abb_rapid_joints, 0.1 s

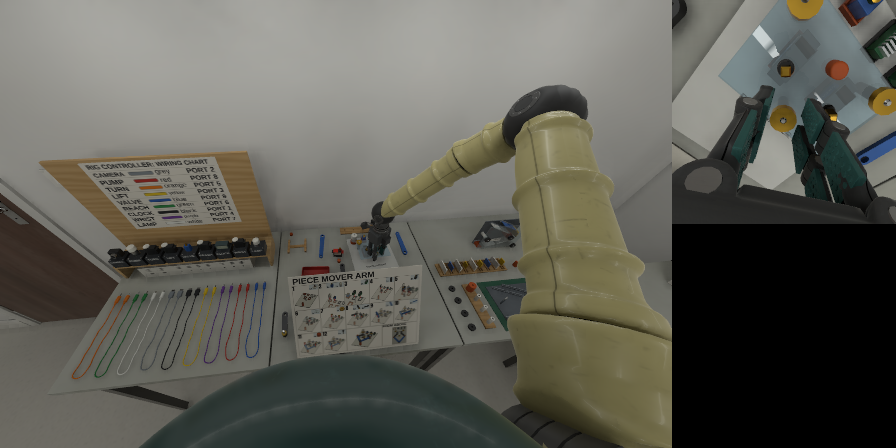R joints 112 25 24 100 -70 -34 19, 725 -237 71, 0 -1 -100, 54 -84 1, 31. Torso joints 785. Base. Head -5 45. Camera 132 -7 856, 70 -6 -71, -9 -100 0
MoveAbsJ [111.5,25.0,23.6,99.8,-70.0,-33.6,19.1], vmax, fine, tool0;
g_MoveTo 31.0;
Set_torso [784.8];
Set_base [0.0,0.0,0.0];
Set_head [-5.1,45.0];

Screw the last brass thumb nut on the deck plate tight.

MoveAbsJ [110.0,27.9,26.9,99.8,-73.7,-36.1,-5.0], vmax, fine, tool0;
